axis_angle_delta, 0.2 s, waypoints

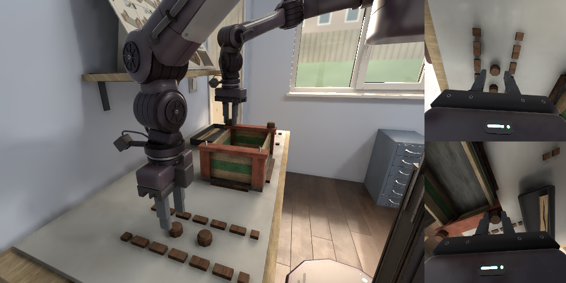R 524 19 138, 0 0 -100, 98 -21 0, 26. L 468 458 57, 0 0 -100, 9 -100 0, 40. Camera 250 702 323, 43 -83 -34, -89 -45 -3

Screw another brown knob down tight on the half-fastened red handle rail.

right position: -0.2 0.0 -0.1; rotation: 0.01 0.02 -1.00 26.0; gripper: 0.0
left position: 0.0 0.0 0.0; rotation: 0.79 -0.61 -0.06 0.1
